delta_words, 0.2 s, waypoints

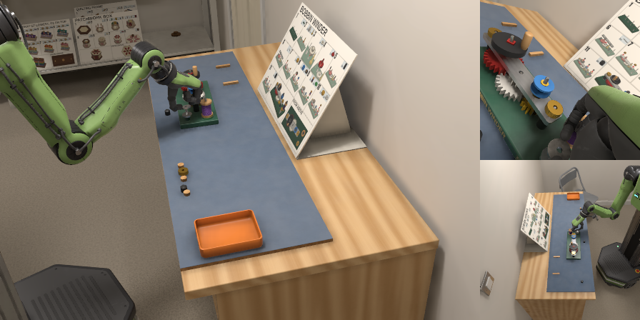R -197 719 1361, -3 100 4, 80 0 60, 11, tips 18 28 107, 18 64 108, 6 44 64, -10 42 58. Base. Camera 780, -4 55 83, 100 6 0

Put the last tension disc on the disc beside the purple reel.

R down 5 tipaway 0 close 11t500503499i501496498m500500500r500499501 B500500500
